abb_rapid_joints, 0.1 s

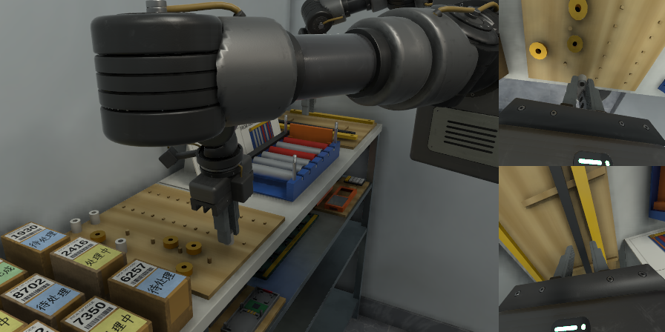R joints 105 13 -127 66 -65 27 -47, 645 -212 897, 0 0 -100, -20 98 0, 30. L joints 116 84 -121 141 -77 0 -17, 303 423 876, 5 -13 -99, 28 -95 14, 16. Torso joints 680. Camera -162 825 1247, 66 -64 -38, -70 -72 0
T_ROB_R: MoveAbsJ [105.5,12.7,-127.1,65.8,-64.8,27.3,-47.3], vmax, fine, tool0;
T_ROB_R: g_MoveTo 30.0;
T_ROB_L: MoveAbsJ [116.5,83.8,-121.1,140.6,-77.3,0.2,-17.5], vmax, fine, tool0;
T_ROB_L: g_MoveTo 15.8;
Set_torso [680.1];

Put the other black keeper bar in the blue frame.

T_ROB_R: MoveAbsJ [105.0,13.5,-126.5,65.1,-65.4,26.8,-50.9], vmax, fine, tool0;
T_ROB_L: MoveAbsJ [116.0,69.8,-119.2,139.0,-73.0,2.9,-5.8], vmax, fine, tool0;
T_ROB_L: g_MoveTo 8.1;
